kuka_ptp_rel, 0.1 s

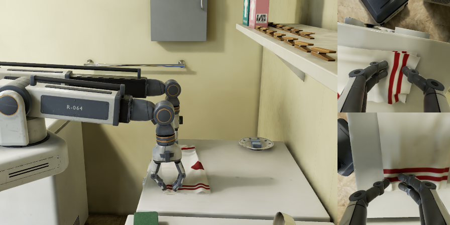R joints 40 83 10 0 -80 -2, 390 -453 18, 5 -4 -100, 78 -62 6, 17, tips 0 -17 145, 12 17 147, -12 17 147. L joints -35 86 262 1 -86 -94, 607 -219 18, -1 -1 -100, 62 79 -2, 30, tips 0 27 145, 12 -20 146, -12 -20 147. Torso joints 653. Camera -296 -1256 575, 62 73 -28, 76 -65 -1

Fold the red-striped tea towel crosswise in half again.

R: PTP_REL {A1 0.10, A2 0.07, A3 2.4, A4 0.10, A5 -0.40, A6 -0.60}
R: GRIP(18.2)
L: GRIP(30.6)
